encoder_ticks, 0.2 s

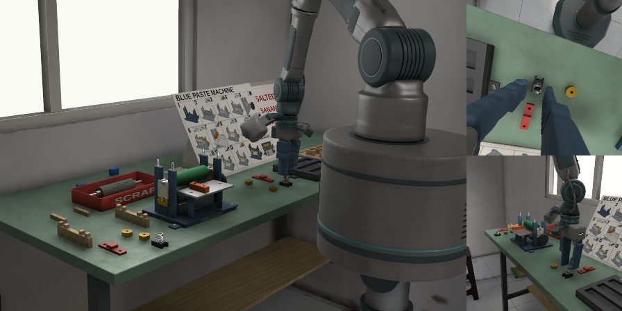R joints 33 55 107 5 20 -35, 458 -274 50, 0 4 -100, 6 100 4, 30. Torso joints 293. Camera -431 1232 533, 57 -79 -24, -81 -59 2
2428,2669,3264,2104,2272,1655,30,293

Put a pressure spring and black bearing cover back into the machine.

2430,2699,3251,2108,2257,1649,30,293
